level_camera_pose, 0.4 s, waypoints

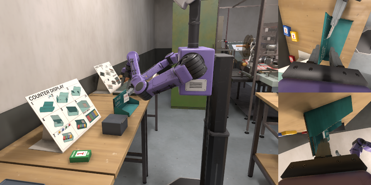R -92 401 1400, -44 31 -84, 89 -1 -46, 0. L -111 313 1312, -32 94 12, 90 34 -26, 34. Base. Camera 1374, -1 27 96, 100 3 0
R477600600456531416589499454000 L472578578468594512590534474034 B500500500

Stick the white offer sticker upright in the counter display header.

L467584583495600502596505474034
